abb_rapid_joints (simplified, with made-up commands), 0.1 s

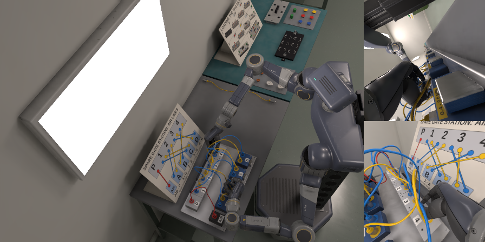R joints 27 87 -100 89 77 -33 65, 525 63 80, -19 55 -81, 96 28 -3, 0, tips 15 37 125, 17 57 126, 7 45 62, -10 43 56, -22 42 51. L joints 79 57 -86 79 -43 90 10, 439 214 75, 58 -77 -26, 78 62 -7, 0, tips 15 -36 106, 18 -56 109, 6 -45 63, -10 -43 56, -22 -42 50. Torso joints 545. Base. Camera 416 885 1633, 16 -53 -83, -98 -14 -11
T_ROB_R: MoveAbsJ [27.3,86.9,-99.8,89.0,77.1,-32.7,64.9], v10, fine, tool0;
T_ROB_R: g_MoveTo 0.0;
T_ROB_R: Set_thumb [15.4,37.0,124.6];
T_ROB_R: Set_index [16.6,56.7,125.8];
T_ROB_R: Set_middle [6.8,44.9,62.4];
T_ROB_R: Set_ring [-10.1,42.5,55.7];
T_ROB_R: Set_little [-21.9,42.0,50.5];
T_ROB_L: MoveAbsJ [78.6,56.8,-86.3,79.1,-42.6,89.6,9.7], v10, fine, tool0;
T_ROB_L: g_MoveTo 0.0;
T_ROB_L: Set_thumb [15.2,-36.0,106.1];
T_ROB_L: Set_index [18.5,-55.5,108.7];
T_ROB_L: Set_middle [6.4,-44.8,62.8];
T_ROB_L: Set_ring [-10.3,-42.9,55.6];
T_ROB_L: Set_little [-21.9,-42.2,50.4];
Set_torso [544.7];
Set_base [0.0,0.0,0.0];

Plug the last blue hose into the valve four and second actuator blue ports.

T_ROB_R: MoveAbsJ [26.9,86.6,-100.3,88.4,77.0,-33.0,64.7], v80, fine, tool0;
T_ROB_R: Set_thumb [15.9,51.5,119.6];
T_ROB_R: Set_index [18.4,42.7,120.7];
T_ROB_R: Set_middle [6.8,44.9,62.3];
T_ROB_R: Set_ring [-10.6,42.0,56.3];
T_ROB_R: Set_little [-21.6,42.0,50.5];
T_ROB_L: MoveAbsJ [78.3,56.6,-86.4,78.2,-43.0,89.7,9.3], v50, fine, tool0;
T_ROB_L: Set_thumb [19.2,-50.8,98.1];
T_ROB_L: Set_index [21.5,-40.5,98.7];
T_ROB_L: Set_ring [-10.8,-43.3,56.2];
T_ROB_L: Set_little [-22.2,-42.1,50.2];
Set_torso [543.6];
